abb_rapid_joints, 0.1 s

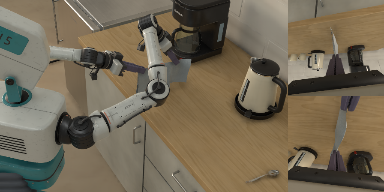R joints 100 46 -71 71 -125 107 -117, 607 -462 1027, 32 -43 -84, 77 64 -3, 2. L joints 104 -15 -89 72 -121 46 -121, 506 -335 1025, 54 -69 -48, 76 64 -7, 3. Torso joints 236. Camera -941 -681 2126, 75 17 -64, 25 -97 3
T_ROB_R: MoveAbsJ [100.2,45.7,-71.0,71.1,-125.5,107.3,-117.1], vmax, fine, tool0;
T_ROB_R: g_MoveTo 2.2;
T_ROB_L: MoveAbsJ [104.5,-14.9,-88.8,72.4,-121.3,45.7,-120.9], vmax, fine, tool0;
T_ROB_L: g_MoveTo 2.6;
Set_torso [236.1];

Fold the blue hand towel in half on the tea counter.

T_ROB_R: MoveAbsJ [100.5,44.5,-71.2,69.9,-125.8,107.1,-117.1], vmax, fine, tool0;
T_ROB_R: g_MoveTo 2.4;
T_ROB_L: MoveAbsJ [104.5,-14.2,-88.7,72.5,-121.0,45.6,-121.3], vmax, fine, tool0;
T_ROB_L: g_MoveTo 3.1;
